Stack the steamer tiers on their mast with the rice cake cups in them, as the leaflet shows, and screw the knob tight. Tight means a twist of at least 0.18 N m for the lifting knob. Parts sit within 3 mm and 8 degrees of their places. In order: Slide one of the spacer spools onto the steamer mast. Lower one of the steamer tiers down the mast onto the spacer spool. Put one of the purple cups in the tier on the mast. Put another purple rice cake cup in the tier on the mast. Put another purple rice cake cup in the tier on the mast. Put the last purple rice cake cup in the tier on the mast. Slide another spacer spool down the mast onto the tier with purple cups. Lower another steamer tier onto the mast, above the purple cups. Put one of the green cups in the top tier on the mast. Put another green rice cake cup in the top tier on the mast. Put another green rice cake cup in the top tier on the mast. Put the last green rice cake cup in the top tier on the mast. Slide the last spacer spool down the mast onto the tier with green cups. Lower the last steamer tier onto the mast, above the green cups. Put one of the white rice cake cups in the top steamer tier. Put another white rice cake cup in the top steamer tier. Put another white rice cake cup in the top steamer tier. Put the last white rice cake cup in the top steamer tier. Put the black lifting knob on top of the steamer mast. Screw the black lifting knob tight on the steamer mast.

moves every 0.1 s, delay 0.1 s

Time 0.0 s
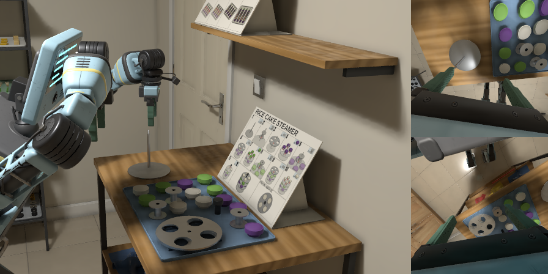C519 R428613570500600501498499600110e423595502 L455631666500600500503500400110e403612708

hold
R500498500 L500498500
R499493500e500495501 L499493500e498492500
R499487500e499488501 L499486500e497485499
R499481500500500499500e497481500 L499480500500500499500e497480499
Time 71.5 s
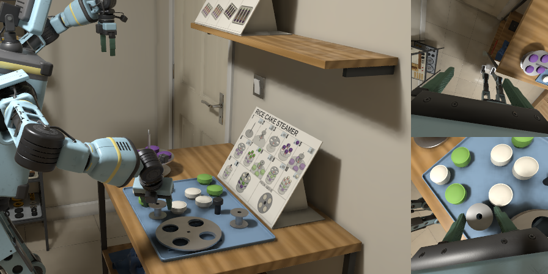C519 R467679592508584554599500485054e404606521 L397589773500600500548500412110e329569779

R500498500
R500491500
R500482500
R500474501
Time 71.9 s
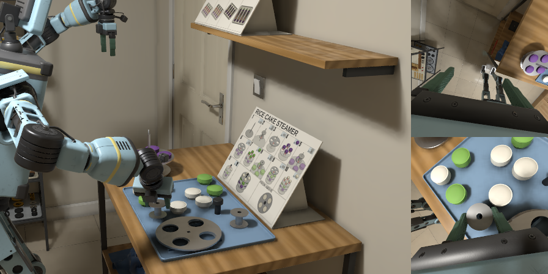C519 R467677592508584554599500485054e403606520 L397589773500600500548500412110e329569779

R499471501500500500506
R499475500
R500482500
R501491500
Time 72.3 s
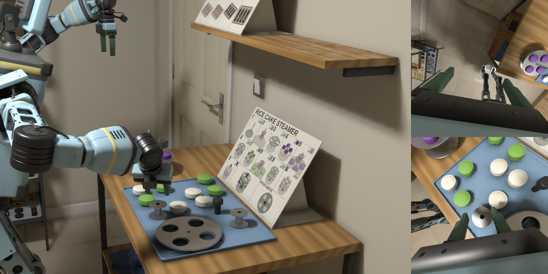C519 R467665593508584554599500485050e400606519 L397589773500600500548500412110e329569779

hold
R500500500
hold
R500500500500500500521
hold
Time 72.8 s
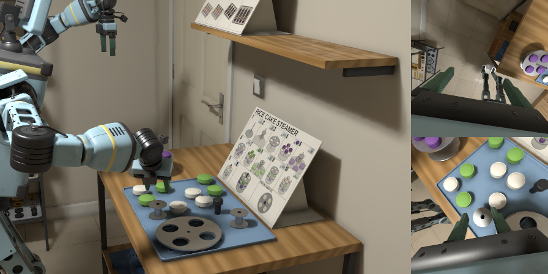C519 R467664593508584554599500485051e400606519 L397589773500600500548500412110e329569779

hold
hold
hold
hold
R500509500
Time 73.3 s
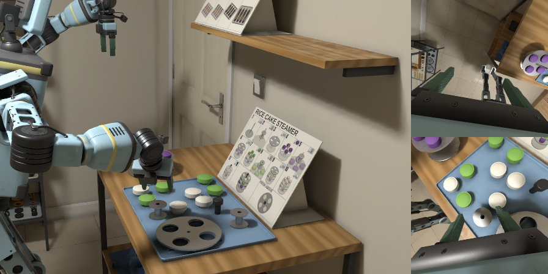C519 R467664593508584554599500485071e400606519 L397589773500600500548500412110e329569779

R501519500
R501525499
R500527499
R500524500
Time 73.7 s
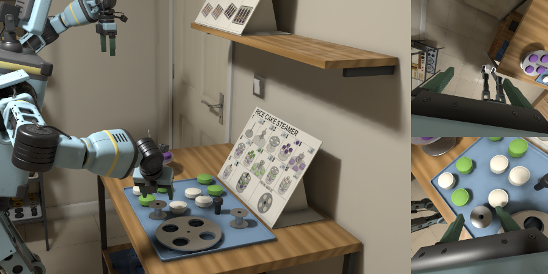C519 R468674592508584554599500485071e403606520 L397589773500600500548500412110e329569779

R500518500
R500510500
hold
hold
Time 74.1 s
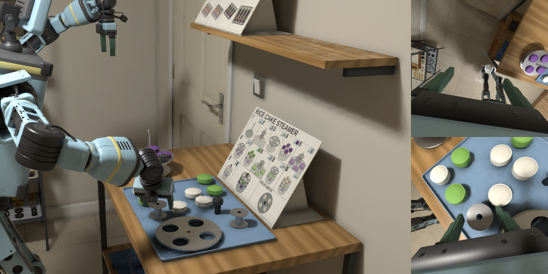C519 R468679592508584554599500485071e404605521 L397589773500600500548500412110e329569779

R500500500500500500479
hold
hold
hold
R500499500
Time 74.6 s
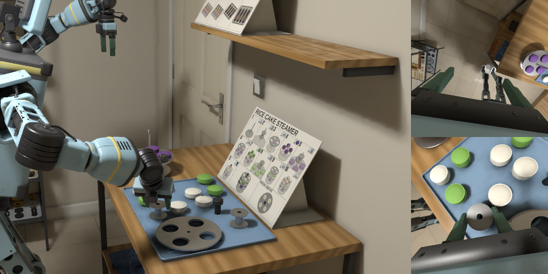C519 R468679592508584554599500485054e404605521 L397589773500600500548500412110e329569779

R500491500
R500482500500500500496
R500475500
R499471500
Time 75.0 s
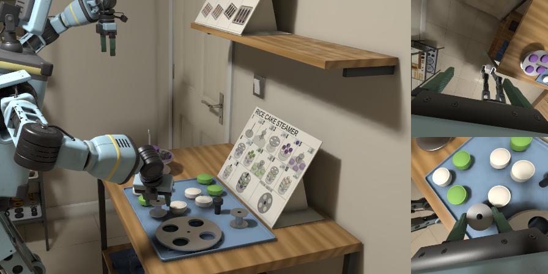C519 R468675592508584554599500485054e403605520 L397589773500600500548500412110e329569779

R500474500
R500482500
R500491500
R500497500
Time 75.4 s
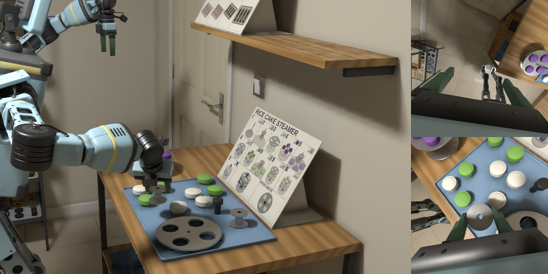C519 R468664592508584554599500485054e401605519 L397589773500600500548500412110e329569779

hold
hold
R499492506
R497485514
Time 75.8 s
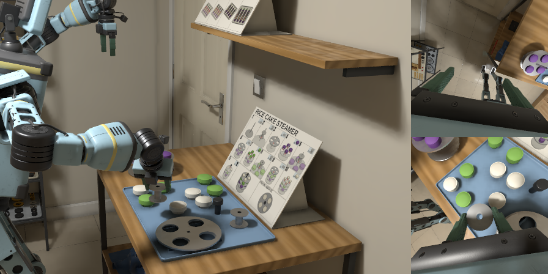C519 R468663593508584554599500485054e401605519 L397589773500600500548500412110e329569779

R495482527
R493483538
R492483546
R491482550
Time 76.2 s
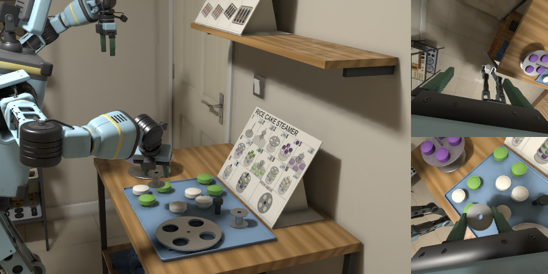C519 R465655608508584554599500485054e408603522 L397589773500600500548500412110e329569779

R491482552
R491482552
R491483552e533484526
R491483551e532480530
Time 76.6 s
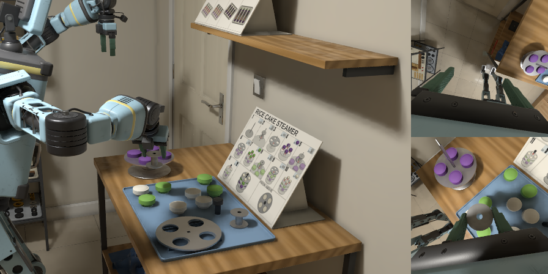C519 R461648628508584554599500485054e418600529 L397589773500600500548500412110e329569779

R491482551500500499500
R490483552
R490485552
R491485552
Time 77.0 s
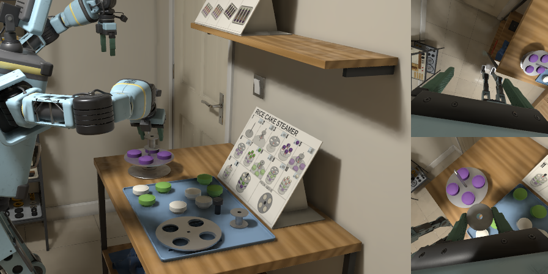C519 R457641651508584554599500486054e432591544 L397589773500600500548500412110e329569779

R491485552e522479547
R491485552
R492486548
R492492541
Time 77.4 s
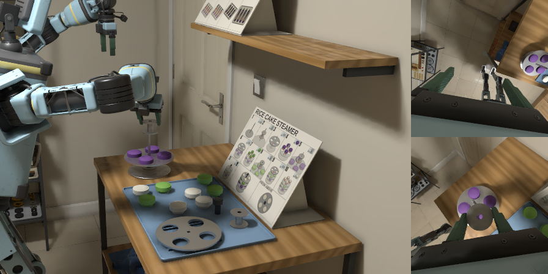C519 R453635673508584554599500486054e442583564 L397589773500600500548500412110e329569779

R495497530
R497503518
R499504508
hold
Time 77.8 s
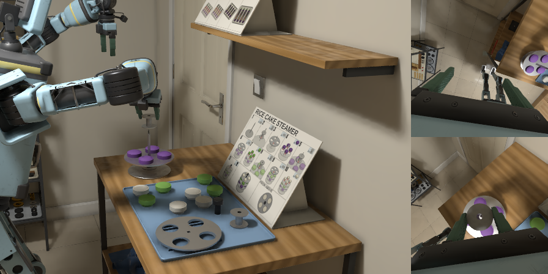C519 R451634685508584554599500486054e445581577 L397590773500600500548500412110e329569779

hold
hold
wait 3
R499504500
R498509501
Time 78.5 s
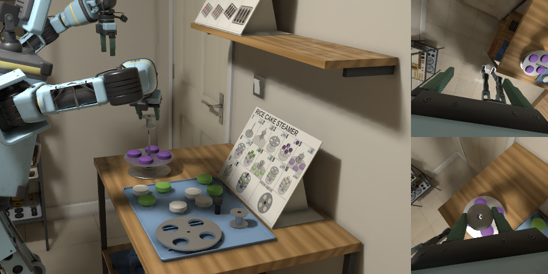C519 R451635685508584554599500486054e445581578 L397589773500600500548500412110e329569779

R499512501e501501502
R500511500
R500510500
R500508500
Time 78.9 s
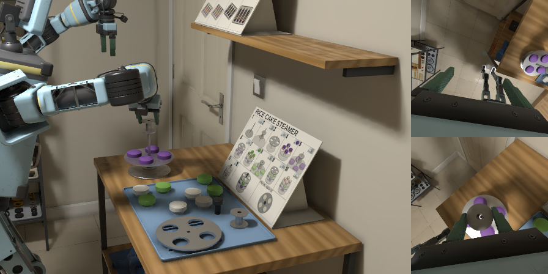C519 R450640685508584554599500486054e446582579 L397589773500600500548500412110e329569779

R500506500
hold
hold
hold
R500509499
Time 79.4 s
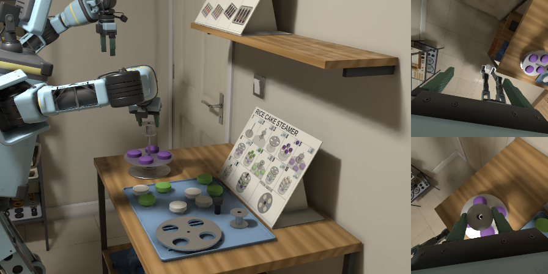C519 R450641685508584554599500486054e446583579 L397589773500600500548500412110e329569779

R500520499
R500529500
R500532500
R500533500e503513505
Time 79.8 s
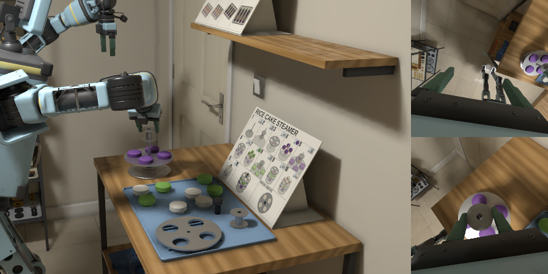C519 R450651685508584554599500486054e447588580 L397590773500600500548500412110e329569779

R500529500
R500521500
R500514500
R500507500
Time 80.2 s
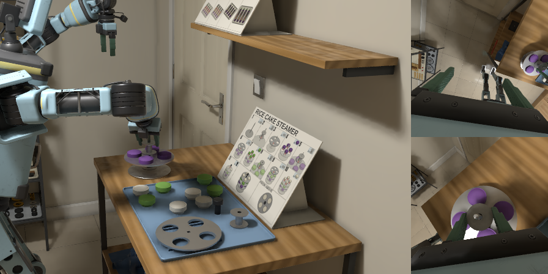C519 R450661685508584554599500486054e448592581 L397589773500600500548500412110e329570779

hold
hold
hold
R501500500500500500517
hold
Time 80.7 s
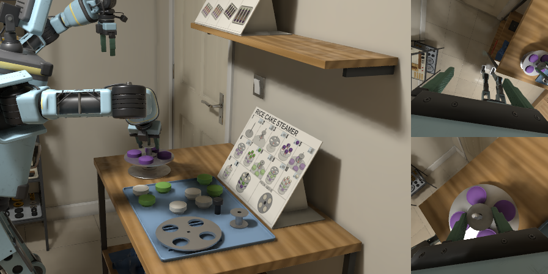C519 R450663685508584554599500486054e448593582 L397589773500600500548500412110e329569779

R500500500
hold
R499495498
R499486494
